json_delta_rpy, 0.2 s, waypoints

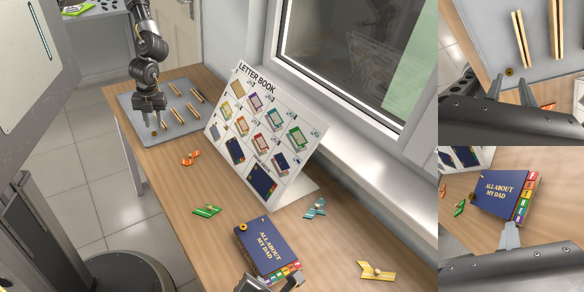R 542 -133 22, 6 69 -72, 83 -43 -35, 0. L 205 422 60, 0 0 -100, 100 -1 0, 34. Base. Camera 454 -448 730, -1 75 -67, 100 1 0

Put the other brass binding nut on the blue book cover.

{"right": {"position": {"x": -0.1, "y": 0.0, "z": 0.0}}, "left": {"position": {"x": -1.9, "y": 1.0, "z": -16.1}}}
